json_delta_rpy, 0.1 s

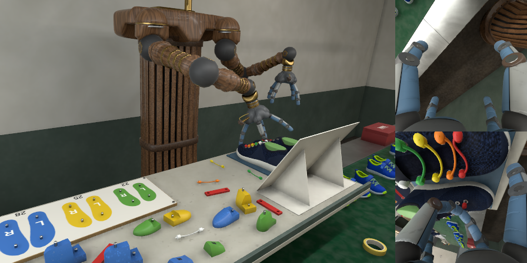R 473 199 93, 27 33 -91, -65 75 8, 0, tips 0 -9 165, 131 0 169, 0 6 166, -131 0 168. L 267 605 220, 0 0 -100, 0 -100 0, 195, tips 0 110 179, 110 0 179, 0 -110 179, -110 0 179. Base. Camera 1336 -947 557, -74 60 -31, 62 79 4

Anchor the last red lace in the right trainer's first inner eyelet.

{"right": {"position": {"x": -0.7, "y": -1.1, "z": -0.5}}}
